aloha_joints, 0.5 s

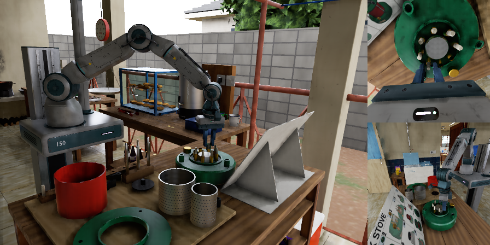R joints -46 54 -9 77 13 51 63, 517 411 914, -5 3 -100, -50 -86 0, 21. Torso joints 591. Camera 1156 -418 1279, -67 70 -26, 72 69 2
[-0.806, 0.942, -0.155, 1.343, 0.228, 0.896, 1.094, 0.19, 0.591]

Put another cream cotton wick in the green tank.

[-0.798, 0.747, -0.172, 1.466, 0.193, 0.967, 1.059, 0.19, 0.591]
